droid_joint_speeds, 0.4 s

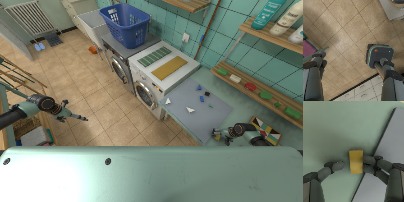R joints -29 51 89 54 -59 -64, 266 -504 6, 2 4 -100, 47 88 4, 38, tips 0 -28 129, 12 27 131, -12 27 131. L joints -29 79 103 73 -64 104, 345 511 157, 0 0 -100, 0 -100 0, 126, tips 0 75 145, 12 -74 147, -12 -74 147. Torso joints 856. Base. Camera 118 1 801, 50 0 -87, 0 -100 0

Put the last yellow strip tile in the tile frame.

[-0.02, 0.02, -0.01, 0.01, 0.01, 0.00, 0.70, 0.000, 0.000, 0.000, 0.000, 0.000, 0.000, 0.000, 0.000, 0.000, 0.00, 0.00, 0.00, 0.00, 0.00, 0.00, 0.00, 0.000, 0.000, 0.000, 0.000, 0.000, 0.000, 0.000, 0.000, 0.000, 0.000, 0.000, 0.000, 0.000]
